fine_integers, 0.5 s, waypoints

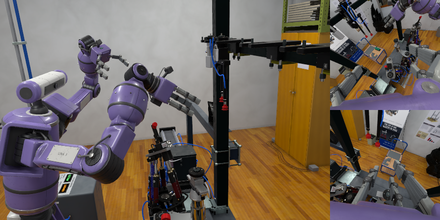R 644 -137 1437, 80 19 -57, 24 -97 0, 38. L 358 220 1554, 64 -54 -54, -72 -68 -17, 128. Camera 448 -1118 1718, 9 95 -29, 99 -12 -6
64362,-13687,143661,-26696,-3183,-13997,3755,35838,21981,155387,23094,-11260,13586,12799

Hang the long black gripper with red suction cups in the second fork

64371,-13837,143664,-26728,-3171,-13968,3755,35835,21996,155401,23101,-11259,13589,12800
